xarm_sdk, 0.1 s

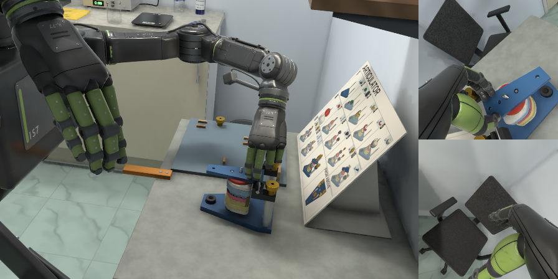R 356 -310 379, 0 0 -100, 86 -51 0, 96, tips 15 -12 123, 21 106 124, 4 106 125, -13 107 122, -28 104 102. L 537 88 119, 1 0 -100, -1 100 0, 27, tips 15 -25 124, 24 -67 125, 6 -67 125, -10 -40 66, -21 -39 59. Base. Camera 583 -726 645, -16 85 -49, 97 22 7
right.set_servo_cartesian([355.7, -309.5, 379.0, 179.9, 0.0, 59.6])
right.set_gripper_position(850)
right.move_thumb(15.0, -12.0, 123.1)
right.move_index(21.1, 105.7, 124.2)
right.move_middle(4.0, 106.2, 125.3)
right.move_ring(-12.5, 106.7, 121.6)
right.move_little(-28.1, 104.4, 102.2)
left.set_servo_cartesian([537.0, 87.8, 119.0, -179.9, 0.4, -179.6])
left.set_gripper_position(237)
left.move_thumb(14.9, -25.2, 123.8)
left.move_index(23.8, -66.8, 124.8)
left.move_middle(6.3, -67.1, 125.0)
left.move_ring(-9.9, -40.5, 66.3)
left.move_little(-21.5, -39.1, 59.3)
base.move(0.0, 0.0, 0.0)

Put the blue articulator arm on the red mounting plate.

right.set_servo_cartesian([356.6, -309.4, 378.8, 179.9, 0.0, 59.6])
left.set_servo_cartesian([536.0, 89.5, 116.0, -180.4, 0.1, -179.7])
left.set_gripper_position(161)
left.move_thumb(15.9, -32.2, 122.8)
left.move_index(22.8, -64.8, 124.8)
left.move_middle(6.3, -64.0, 124.0)
left.move_ring(-9.9, -40.5, 63.3)
left.move_little(-21.5, -39.1, 57.3)
base.move(0.2, 0.0, 0.0)
